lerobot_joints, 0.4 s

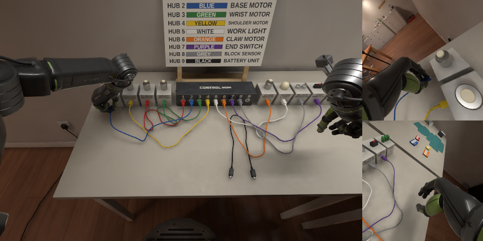R joints 122 72 -129 121 -113 104 -44, 383 -431 144, 3 0 -100, -1 -100 0, 22, tips 15 28 124, 24 66 125, 6 65 125, -10 40 66, -22 39 60. L joints 92 27 -115 73 -106 96 -38, 556 280 44, 3 1 -100, 7 -100 0, 5, tips 14 -36 124, 23 -57 126, 4 -55 125, -10 -42 56, -22 -42 51. Torso joints 389. Base. Head 0 52. Camera 98 -1 551, 62 0 -79, 0 -100 0
{"right_j1.pos": 122.1, "right_j2.pos": 71.5, "right_j3.pos": -128.8, "right_j4.pos": 120.6, "right_j5.pos": -112.5, "right_j6.pos": 103.9, "right_j7.pos": -44.2, "right_grip.pos": 23, "right_thumb_x.pos": 15.1, "right_thumb_y.pos": 28.4, "right_thumb_z.pos": 124.2, "right_index_x.pos": 23.7, "right_index_y.pos": 65.5, "right_index_z.pos": 125.4, "right_middle_x.pos": 6.4, "right_middle_y.pos": 65.2, "right_middle_z.pos": 124.9, "right_ring_x.pos": -10.2, "right_ring_y.pos": 39.9, "right_ring_z.pos": 66.3, "right_little_x.pos": -21.7, "right_little_y.pos": 38.7, "right_little_z.pos": 59.7, "left_j1.pos": 91.7, "left_j2.pos": 27.3, "left_j3.pos": -114.6, "left_j4.pos": 73.1, "left_j5.pos": -106.5, "left_j6.pos": 95.6, "left_j7.pos": -37.7, "left_grip.pos": 6, "left_thumb_x.pos": 14.2, "left_thumb_y.pos": -35.5, "left_thumb_z.pos": 124.4, "left_index_x.pos": 22.8, "left_index_y.pos": -57.1, "left_index_z.pos": 125.9, "left_middle_x.pos": 4.0, "left_middle_y.pos": -54.8, "left_middle_z.pos": 124.8, "left_ring_x.pos": -10.1, "left_ring_y.pos": -42.0, "left_ring_z.pos": 56.3, "left_little_x.pos": -21.9, "left_little_y.pos": -41.6, "left_little_z.pos": 51.4, "t1.pos": 388.8, "forward.pos": 0.0, "left.pos": 0.0, "turn_left.pos": 0.0, "pan.pos": 0.0, "tilt.pos": 51.9}

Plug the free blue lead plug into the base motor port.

{"right_j1.pos": 122.1, "right_j2.pos": 71.5, "right_j3.pos": -128.8, "right_j4.pos": 120.6, "right_j5.pos": -112.5, "right_j6.pos": 103.9, "right_j7.pos": -44.2, "right_grip.pos": 23, "right_thumb_x.pos": 15.1, "right_thumb_y.pos": 28.2, "right_thumb_z.pos": 124.9, "right_index_x.pos": 23.7, "right_index_y.pos": 65.4, "right_index_z.pos": 125.0, "right_middle_x.pos": 6.4, "right_middle_y.pos": 65.2, "right_middle_z.pos": 124.9, "right_ring_x.pos": -10.3, "right_ring_y.pos": 40.1, "right_ring_z.pos": 65.7, "right_little_x.pos": -21.4, "right_little_y.pos": 38.7, "right_little_z.pos": 59.8, "left_j1.pos": 91.3, "left_j2.pos": 25.8, "left_j3.pos": -114.4, "left_j4.pos": 69.2, "left_j5.pos": -106.8, "left_j6.pos": 94.7, "left_j7.pos": -40.1, "left_grip.pos": 0, "left_thumb_x.pos": 17.9, "left_thumb_y.pos": -64.1, "left_thumb_z.pos": 111.8, "left_index_x.pos": 20.5, "left_index_y.pos": -41.8, "left_index_z.pos": 119.7, "left_middle_x.pos": 5.0, "left_middle_y.pos": -42.7, "left_middle_z.pos": 118.3, "left_ring_x.pos": -10.6, "left_ring_y.pos": -41.5, "left_ring_z.pos": 56.7, "left_little_x.pos": -21.3, "left_little_y.pos": -40.8, "left_little_z.pos": 52.1, "t1.pos": 388.8, "forward.pos": 0.0, "left.pos": 0.0, "turn_left.pos": 0.0, "pan.pos": 0.0, "tilt.pos": 51.9}
